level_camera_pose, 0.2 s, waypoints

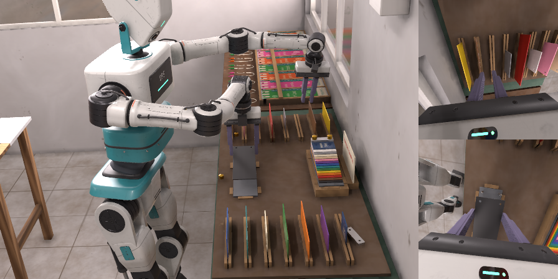R 59 941 1714, 0 100 0, 100 0 -5, 79. L 337 883 2012, -9 97 21, -100 -9 -3, 22. Base. Camera 1039, -3 46 89, 100 7 0
R515735678500600500600500495079 L584721753491597521400491497022 B500500500

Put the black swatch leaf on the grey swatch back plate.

R515735678500600500600500496069 L589723762499597524400498503022
